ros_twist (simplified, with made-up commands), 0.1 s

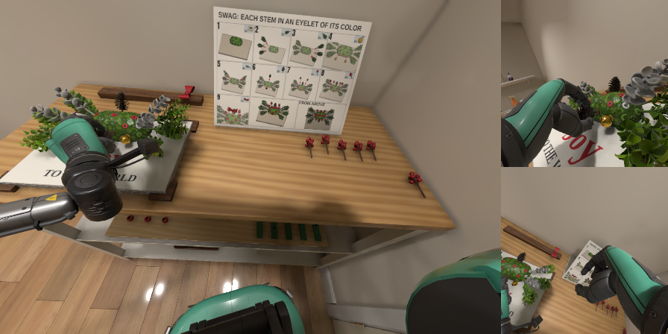R 522 74 1196, 9 -2 -100, 93 -35 9, 10, tips 15 29 124, 15 65 125, 6 44 74, -10 40 66, -21 39 59. L 580 233 862, 75 17 -64, -51 -49 -71, 25, tips 14 -27 124, 23 -64 125, 7 -72 126, -10 -43 56, -22 -42 51. Base. Head -14 36. Camera 204 -21 1155, 59 -20 -79, -23 -97 7

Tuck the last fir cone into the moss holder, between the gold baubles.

right_twist: {linear: {x: 0.000, y: 0.000, z: 0.000}, angular: {x: 0.00, y: 0.00, z: 0.00}}
right_gripper: {position: 0.011}
right_thumb: {thumb_x: 0.000, thumb_y: 0.000, thumb_z: 0.000}
right_index: {index_x: 0.000, index_y: 0.000, index_z: 0.000}
right_middle: {middle_x: 0.000, middle_y: 0.000, middle_z: 0.000}
right_ring: {ring_x: 0.000, ring_y: 0.000, ring_z: 0.000}
right_little: {little_x: 0.000, little_y: 0.000, little_z: 0.000}
left_twist: {linear: {x: 0.029, y: -0.007, z: -0.010}, angular: {x: 0.00, y: 0.00, z: 0.00}}
left_gripper: {position: 0.011}
left_thumb: {thumb_x: 0.000, thumb_y: 0.000, thumb_z: 0.000}
left_index: {index_x: 0.000, index_y: 0.000, index_z: 0.000}
left_middle: {middle_x: 0.000, middle_y: 0.000, middle_z: 0.000}
left_ring: {ring_x: 0.000, ring_y: 0.000, ring_z: 0.000}
left_little: {little_x: 0.000, little_y: 0.000, little_z: 0.000}
cmd_vel: {linear: {x: 0.000, y: 0.000}, angular: {z: 0.00}}
head: {pan: 0.00, tilt: 0.00}
